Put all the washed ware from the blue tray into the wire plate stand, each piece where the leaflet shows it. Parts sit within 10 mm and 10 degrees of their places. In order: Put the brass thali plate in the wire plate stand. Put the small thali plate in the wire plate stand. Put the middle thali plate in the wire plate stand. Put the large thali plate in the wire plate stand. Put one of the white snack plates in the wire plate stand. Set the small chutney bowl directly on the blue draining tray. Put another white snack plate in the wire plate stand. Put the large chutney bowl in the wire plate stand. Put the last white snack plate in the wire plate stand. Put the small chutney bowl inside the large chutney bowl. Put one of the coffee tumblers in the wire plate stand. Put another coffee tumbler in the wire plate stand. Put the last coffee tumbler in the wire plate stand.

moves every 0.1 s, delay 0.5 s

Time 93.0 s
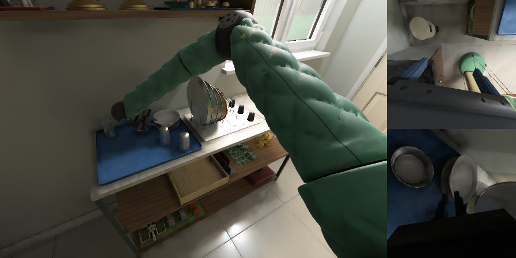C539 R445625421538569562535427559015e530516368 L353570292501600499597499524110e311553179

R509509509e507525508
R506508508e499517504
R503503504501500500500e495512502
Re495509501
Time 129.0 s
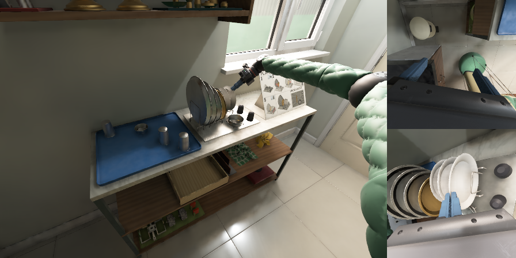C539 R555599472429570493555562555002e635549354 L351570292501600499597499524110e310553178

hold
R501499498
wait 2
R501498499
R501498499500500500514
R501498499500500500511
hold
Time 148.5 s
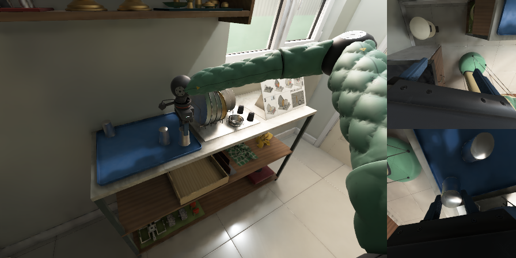C539 R487617389500600500460500592046e608526365 L352570292501600499597499524110e311553179

R539485486e535495482
R548489486501499500500e541498478
R550491489e540502477
R552492496500499500500e543506474
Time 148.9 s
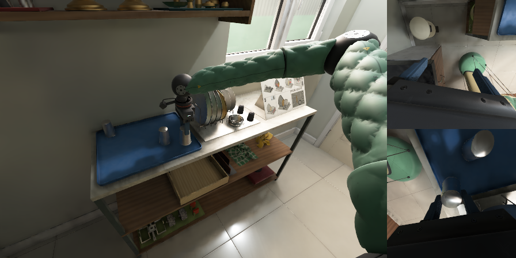C539 R488615389500600500460500592046e609526364 L352570292501600499597499524110e311553179

R553491504499499500500e541507473
R553492514e535508475
R549492522499499499500e526506480
R547493529499499499500
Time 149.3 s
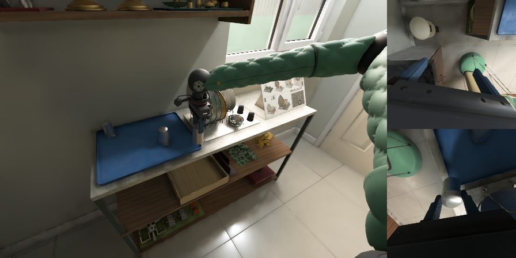C539 R503609384499600501460498592046e625523356 L352569292501600500597499524110e311553179

R543493532499499499500
R542494536499499499500
R538495538e505503496
R537496540500499499500e500501500
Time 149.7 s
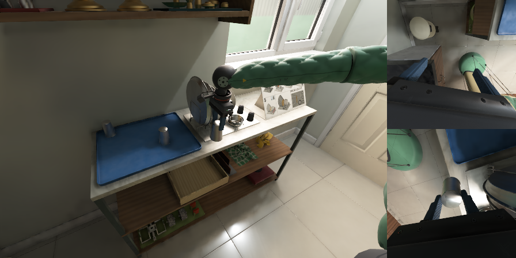C539 R528606387499600500458499591046e644526344 L351570292501600499597499524110e310553179

R536496542500499499500e496501504
R533497543
R531497544500499500500
R529497544
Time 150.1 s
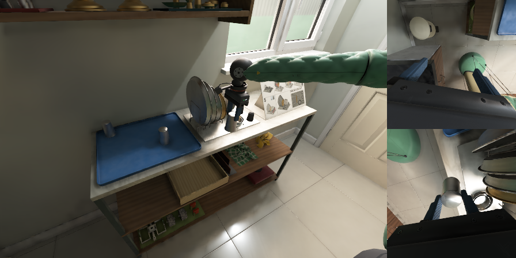C539 R545604402500600498457501590046e652530337 L351570292501600499597499524110e310553179

R528498545500499499500
R527499547e479500520
R524498549e475498522
R519496550
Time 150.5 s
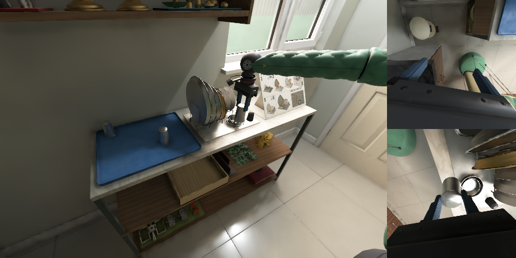C539 R560602421500600497456503590046e653530336 L351570292501600499597499524110e310553179

R514497551501499500500
R505498552
R496498552
R487499553502499500500e442507537
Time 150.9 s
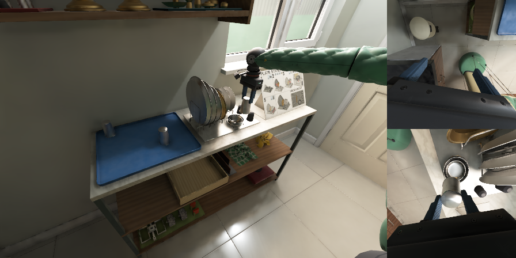C539 R572602441501600496455504589046e648531341 L351570292501600499597499524110e310553179

R482500551
R480501547503499500500
R481506540
R487510527502500500500
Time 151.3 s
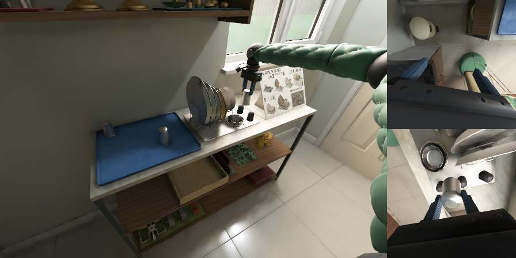C539 R576602464501600496454504589046e635532351 L351570292501600499597499524110e310553179

R491511517
R497507507
hold
R500499498501500500500
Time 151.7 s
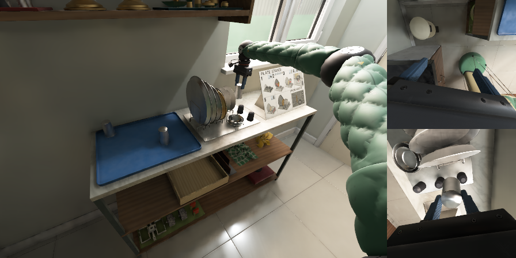C539 R569602485500600498453502588046e613536364 L351570292501600499597499524110e310553178

hold
hold
hold
R501499499
